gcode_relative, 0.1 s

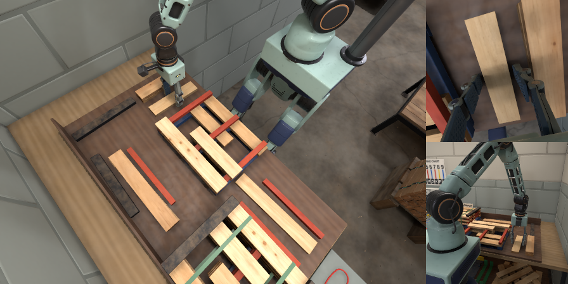R 415 -231 857, -1 1 -100, -2 -100 -1, 59. Base. Camera 686 197 1535, -34 -25 -91, -73 68 8

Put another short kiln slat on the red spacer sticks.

G91 G1 X0.0 Y0.0 Z0.0 A0.0 B0.0 C0.0 S42.2
